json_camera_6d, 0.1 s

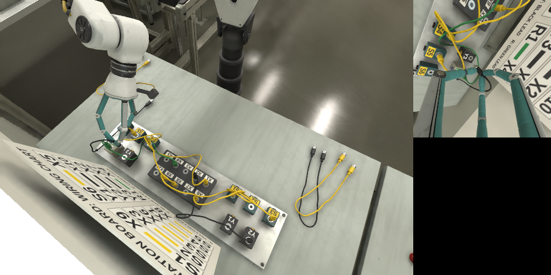R -271 7 602, -30 83 47, -38 35 -86, 14, tips 0 -22 199, 8 5 200, -9 5 200. Base. Camera 688, -2 -46 -89
{"arm": {"position": [-0.271, 0.007, 0.602], "rotation": [0.875, 0.438, -0.208, -0.379, 0.351, -0.856], "gripper": 0.014, "thumb": [0.000, -0.022, 0.199], "index": [0.008, 0.005, 0.200], "middle": [-0.009, 0.005, 0.200]}, "base": [0.000, 0.000, 0.000]}

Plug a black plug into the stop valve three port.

{"arm": {"position": [-0.273, 0.030, 0.625], "rotation": [0.877, 0.435, -0.206, -0.374, 0.347, -0.860], "gripper": 0.001, "thumb": [0.000, -0.021, 0.199], "index": [-0.001, 0.003, 0.197], "middle": [0.000, 0.004, 0.198]}, "base": [0.000, 0.000, 0.000]}
